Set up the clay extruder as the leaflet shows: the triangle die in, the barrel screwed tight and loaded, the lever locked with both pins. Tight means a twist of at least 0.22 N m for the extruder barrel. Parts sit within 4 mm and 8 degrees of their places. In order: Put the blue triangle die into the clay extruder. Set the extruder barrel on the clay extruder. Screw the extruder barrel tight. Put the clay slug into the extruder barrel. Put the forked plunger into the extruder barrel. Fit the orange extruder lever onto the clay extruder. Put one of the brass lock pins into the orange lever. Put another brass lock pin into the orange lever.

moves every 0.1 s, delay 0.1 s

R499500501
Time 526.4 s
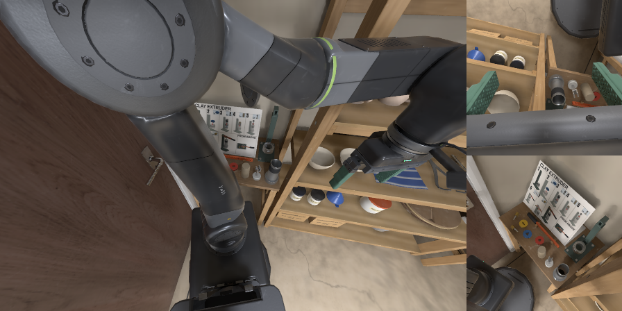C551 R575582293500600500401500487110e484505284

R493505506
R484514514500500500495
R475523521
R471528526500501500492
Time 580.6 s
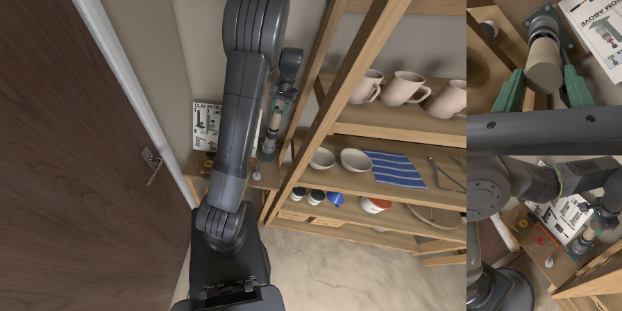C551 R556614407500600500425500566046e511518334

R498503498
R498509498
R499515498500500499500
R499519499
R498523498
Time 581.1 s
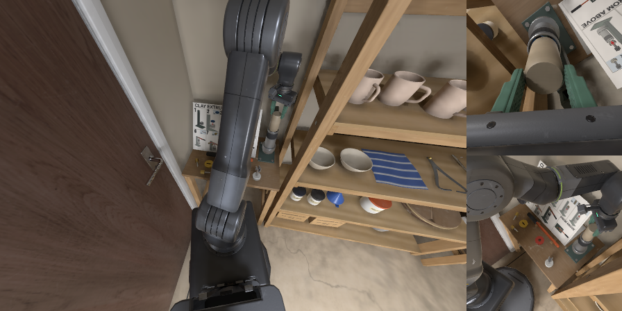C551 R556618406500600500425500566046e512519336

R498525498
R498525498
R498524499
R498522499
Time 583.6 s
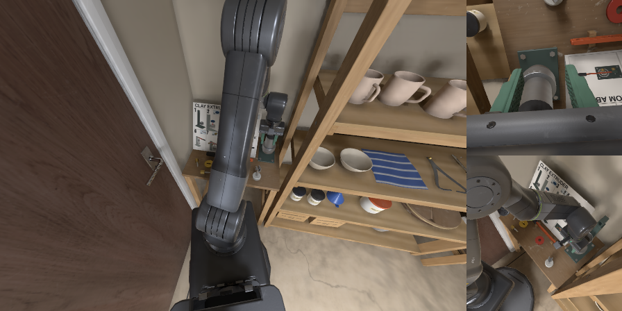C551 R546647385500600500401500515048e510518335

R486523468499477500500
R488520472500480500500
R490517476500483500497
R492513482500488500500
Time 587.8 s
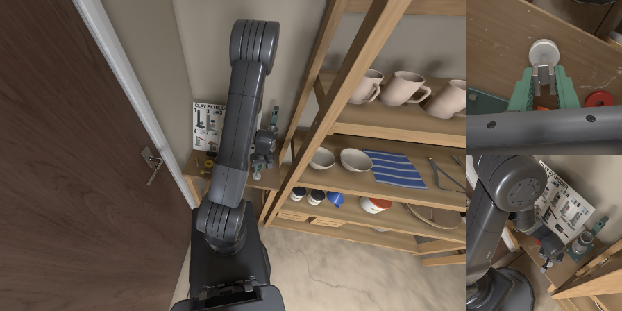C551 R536677367500600500405500468023e514530351

R501484501
R502468503501502500500
R505457507501504500500
R507454511500505500500
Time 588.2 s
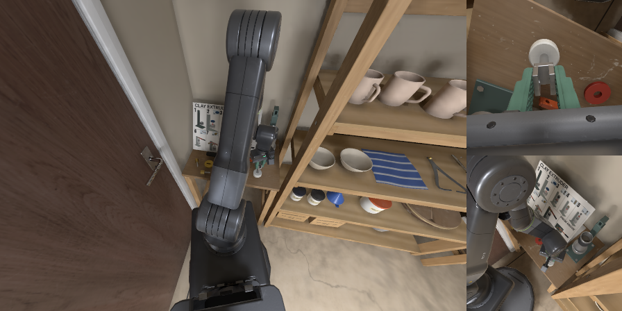C551 R537668368500600500405500470023e512525346

R507452513500506500500
R507452513500507500500
R508452513500507500500
R509453513500507500500
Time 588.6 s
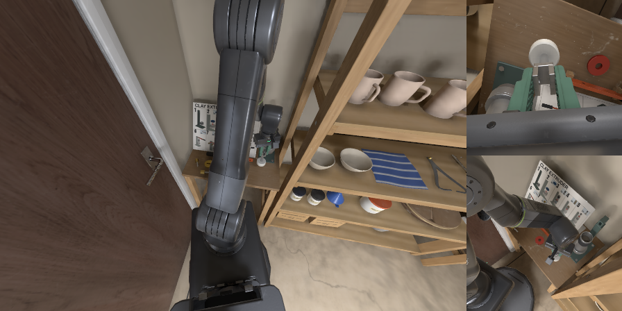C551 R540648373500600500402500478023e508516330

R508454513500507500500
R508454514500507500500
R511456519500508500500
R514460525500510500500
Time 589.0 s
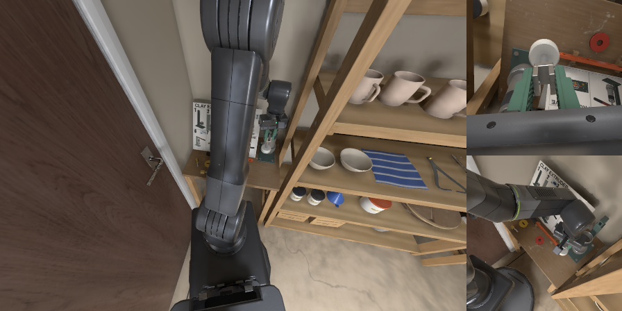C551 R544628380500600500401500489023e505511320

R516469533500512500500
R516477539500513500500
R515487540501512499500
R514495537501511499500
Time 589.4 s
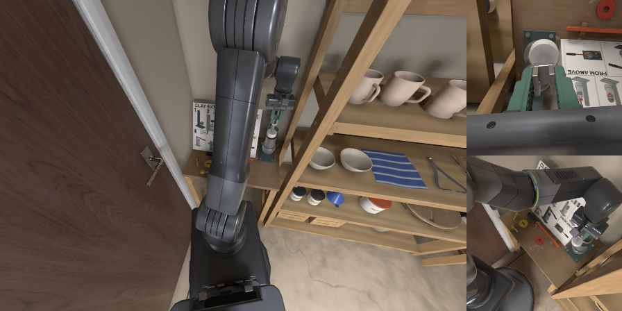C551 R551616395500600499400500507023e507513324

R511500529501509500500
R508501521500506500500
R504500510500503500500
hold
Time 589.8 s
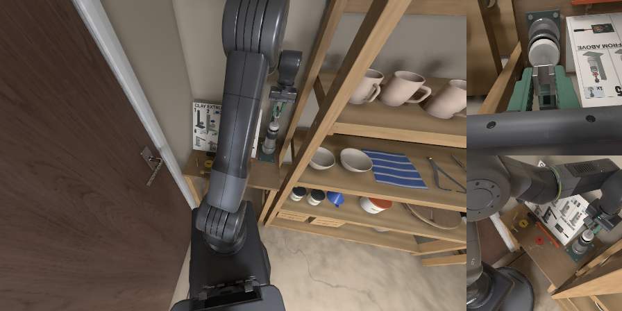C551 R556616405500600500402500518023e511518334

hold
hold
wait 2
R498503499
R498507498501500500500
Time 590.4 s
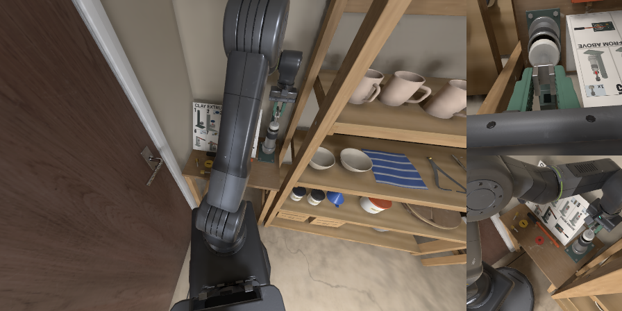C551 R556616406500600500402500519023e511519335

R498508498
R499508497
R499510498
R500512499
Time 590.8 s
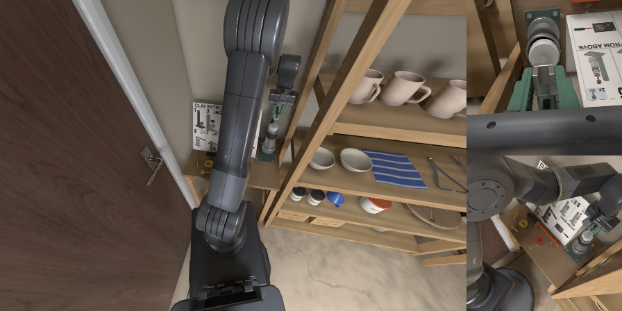C551 R556620406500600500402500519023e512519336

R499512499
R498511499
R498506499
hold
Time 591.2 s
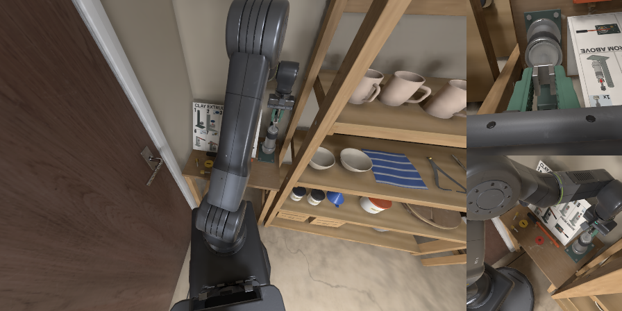C551 R556625406500600500402500519023e513520338

R499499499
hold
R499499499501500500517
hold
hold
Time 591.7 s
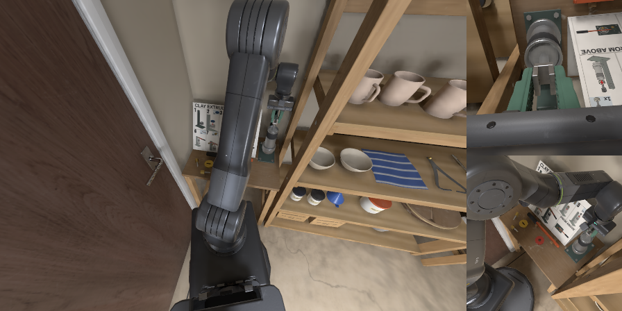C551 R556626406500600500402500519023e513521338

hold
R499499499500500500500
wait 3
R496484498500502500500
R491470497500506500503
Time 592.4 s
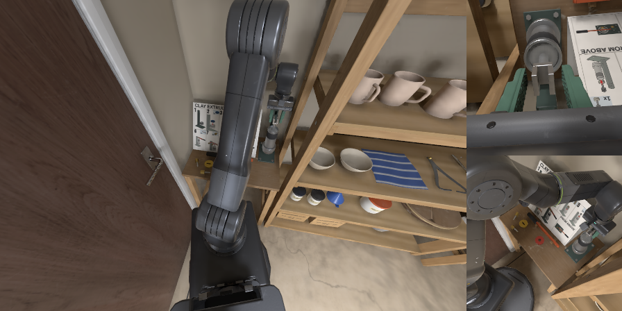C551 R556626406500600500402500519040e513521338

R476473493500515500500
R463489490500524500496
R458510491500527500500
R460526494500526500495
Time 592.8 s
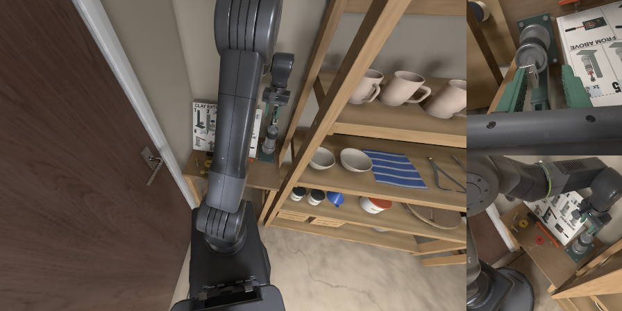C551 R546617404500600501408500539040e507516332

R462537497500526500500
R462541498500525500497
R462541499500524500500
R462540499500524501500
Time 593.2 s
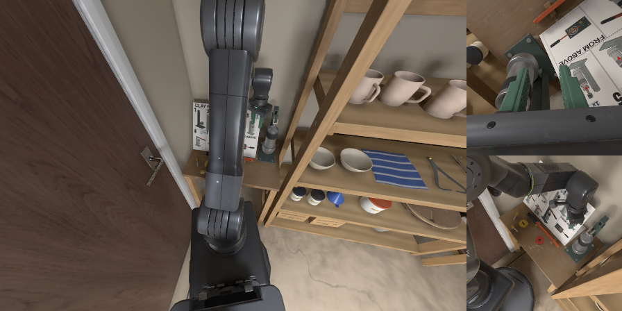C551 R530632403501600500430500571034e501517335

R462540498500525501500
R463540497501525500500
R463539498501525500503
R463538498500524500497
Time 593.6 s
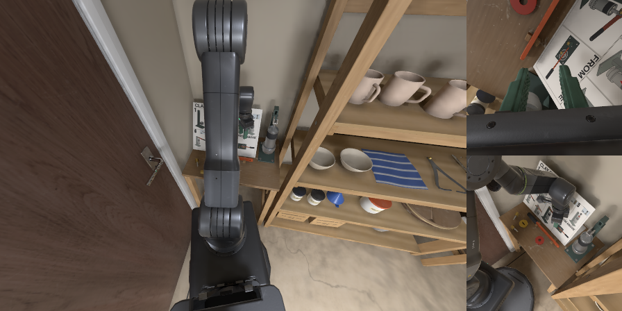C551 R514649403501600500460501592034e495522344

R464538498500524500500
R465538498501524501496
R468535498501522501500
R472530499500519500500
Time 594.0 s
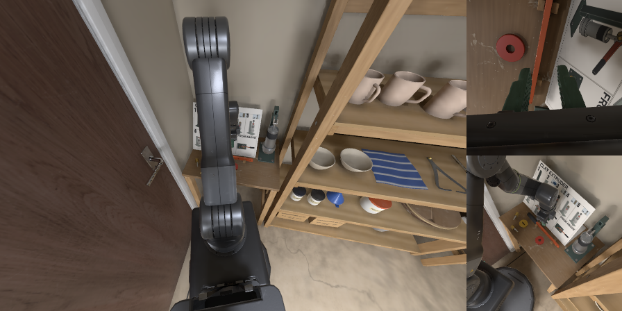C551 R500664403501600499491501600030e486530354

R478523499500514500500
R485515499500510501500
R493507499
hold
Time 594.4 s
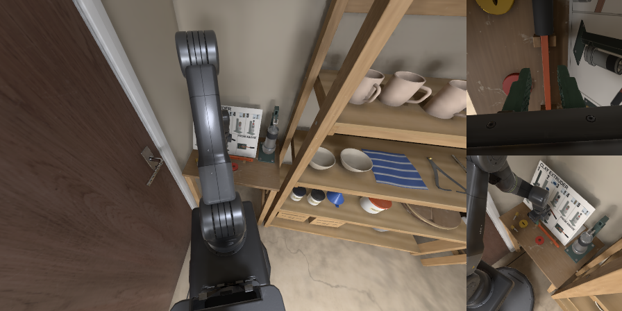C551 R489677402500600499518501598030e480536361

R500499500501500500500
R500499500
hold
hold
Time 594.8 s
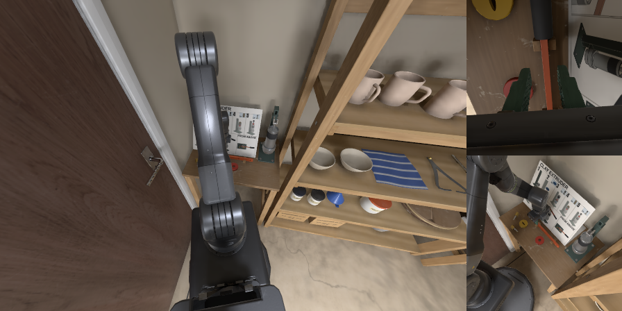C551 R488678403500600500519500598030e479537361

hold
R507512498
R513524498
R514530498
R511528499
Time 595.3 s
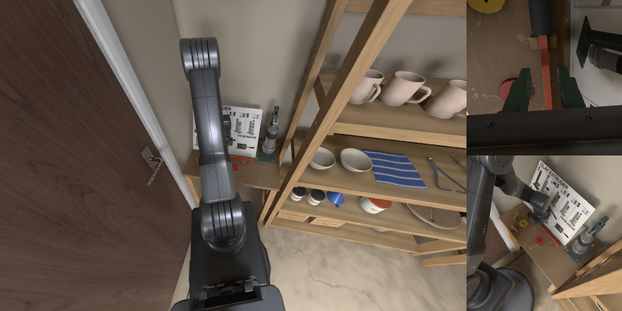C551 R491685402500600500519500598030e480540365

R506525499
R502520500
R500511499
hold
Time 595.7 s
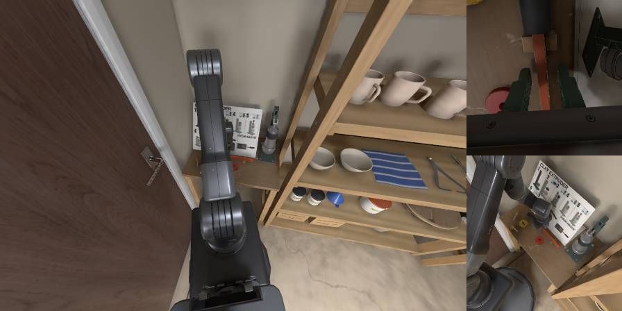C551 R493695402500600500519500598030e481549372

R500499499
R500499500500500500470
hold
hold
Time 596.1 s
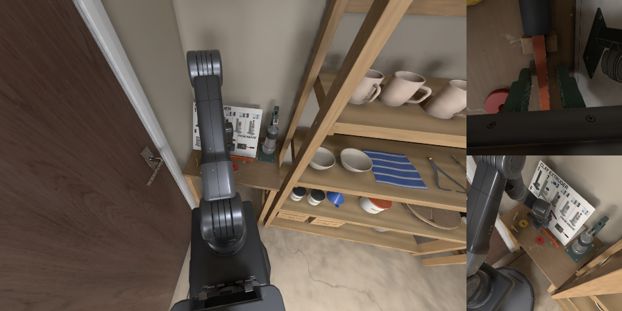C551 R493695402500600500519500598030e481549372

hold
hold
hold
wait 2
R501483498500499500500
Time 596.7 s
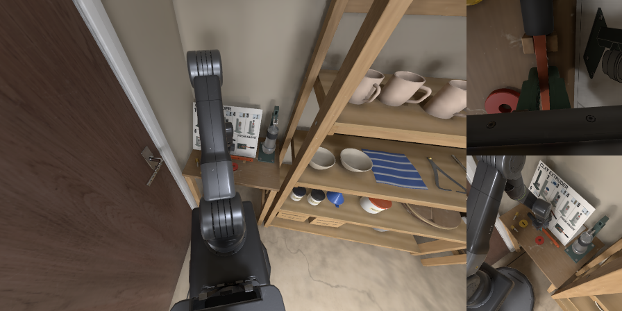C551 R493695402500600500519500598009e481549372

R503468495500497500500
R508464486501490500500
R513468477500485500500
R516471473500483500500
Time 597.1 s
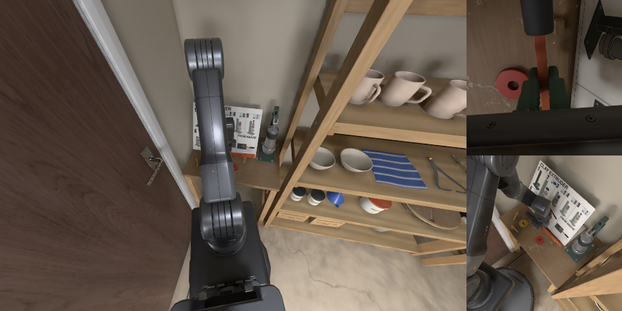C551 R496683398500600500509500600009e483541365

R516473473500482500500
R516473472499482500500
R516472472499482500500
R516472473500482500500
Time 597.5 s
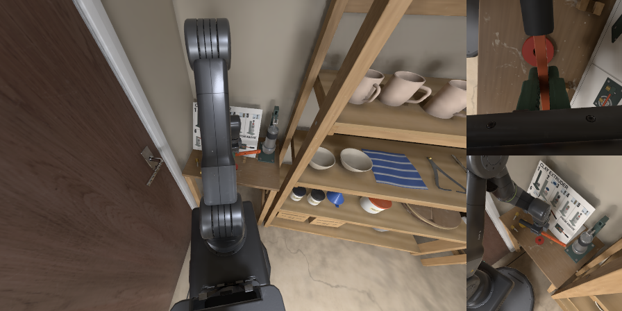C551 R502672387500600500482500598009e488529354

R516473474500482500500
R517474476500482500500
R518474478499482500500
R519474479499483500500
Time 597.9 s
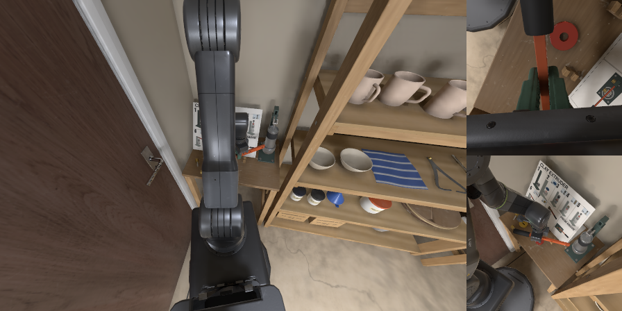C551 R509662377500600500459500591009e493520340

R519474480500483500500
R521474482500482500500
R522475483500482500500
R524475486500482499500
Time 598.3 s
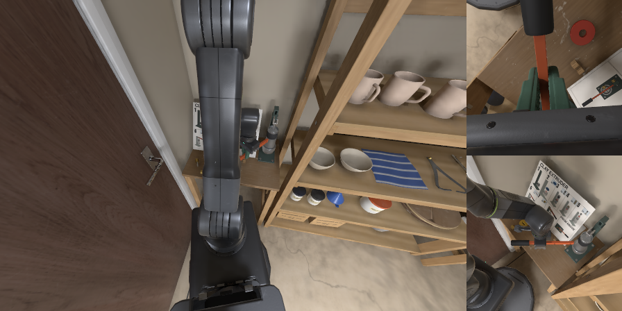C551 R518649368500600500433499574009e497513326

R526474488500482499500
R527474489499482500500
R527476490499482500500
R528477493500482499500
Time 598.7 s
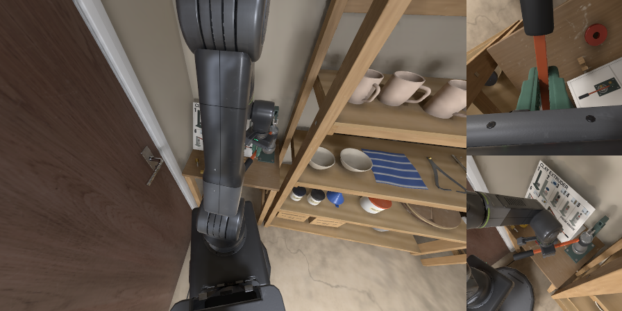C551 R528640363499600500417499557009e500509314

R530477495500483499500
R529478496500483500500
R527480498500484500500
R522484499500487499500
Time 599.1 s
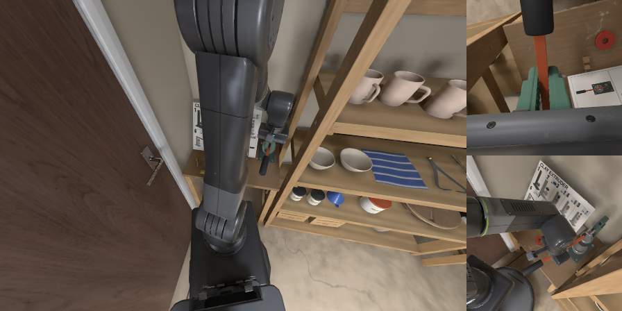C551 R542629361499600501405499530009e501507307

R515488499499491499500
R507494499
R502498500500499500500
hold
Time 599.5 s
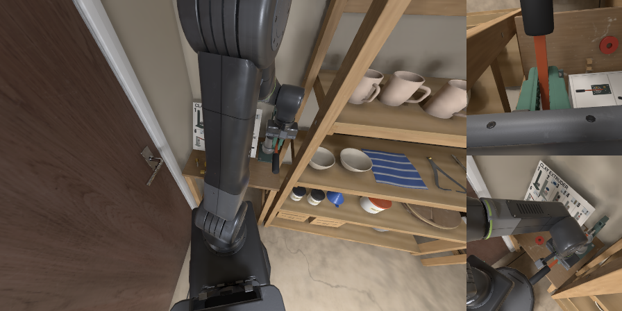C551 R548625360500600500402500519009e502507306

hold
R499499499
hold
hold
R499500500
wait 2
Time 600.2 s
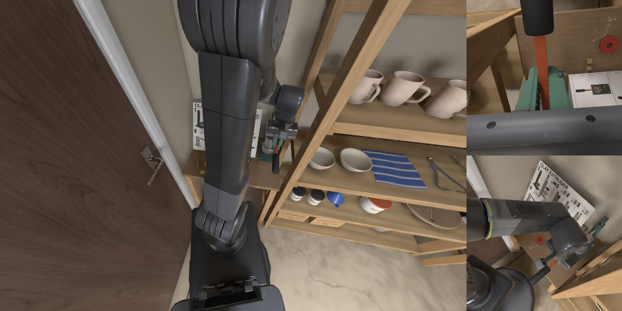C551 R548626360500600500402500519009e503507306

R499499499
hold
R499499501
R499499505
R500500508
R500500509
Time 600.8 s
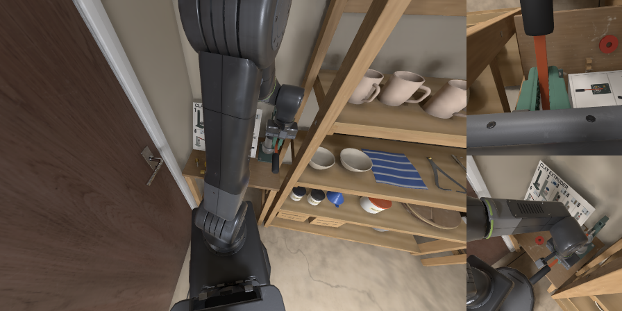C551 R547626361500600500402500519009e503507307

R500499510
R501499511
R502499512
R502500513
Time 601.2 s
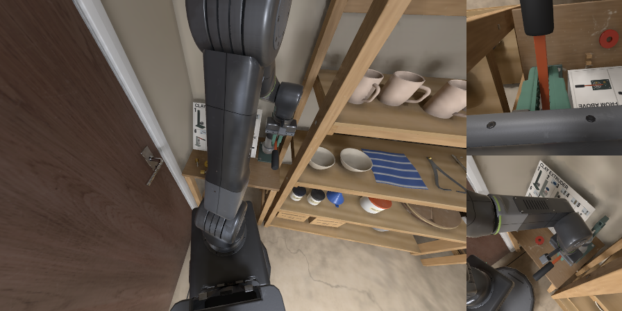C551 R548626366500600500402500519009e504508310

R502500513
R502499515
R502499516
R502499516
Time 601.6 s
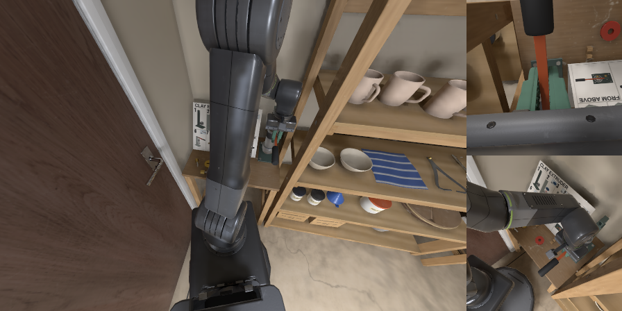C551 R549626371500600500402500519009e506509315

R502500515
R502500515
R501500512
hold
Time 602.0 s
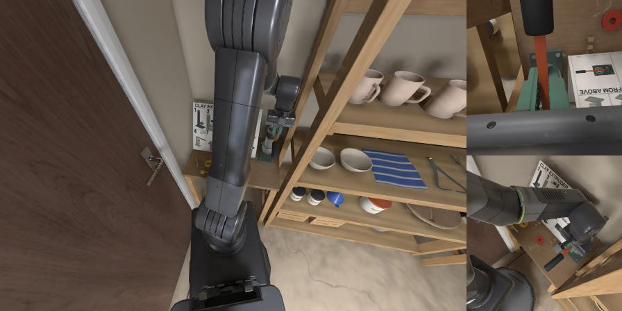C551 R550626379500600500402500519009e507511320

hold
R500498499
hold
R500499500
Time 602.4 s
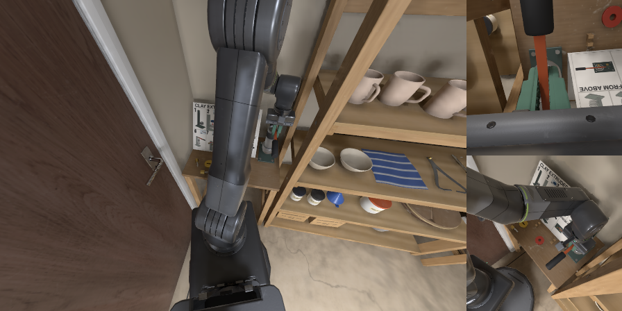C551 R551626381500600500402500519009e508512321

R501499502
R501499504
R501499504
R500499504
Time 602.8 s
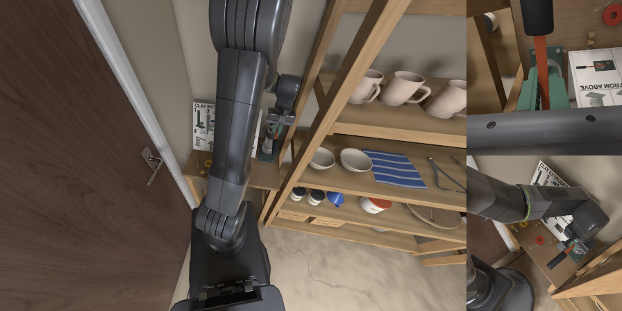C551 R551626381500600500402500519009e508512322

R501499504
R501499504
R501499504
R500499504
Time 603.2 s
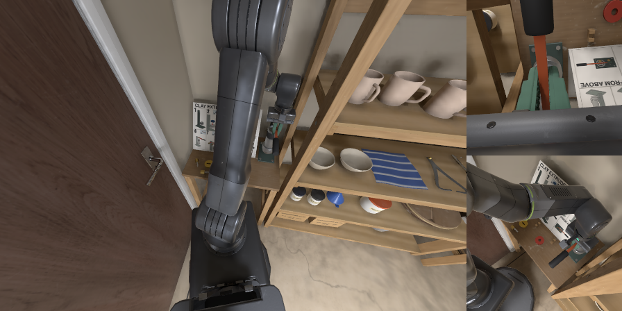C551 R552627384500600500402500519009e509513323

R500498505
R500498505
R500499504
R500499504
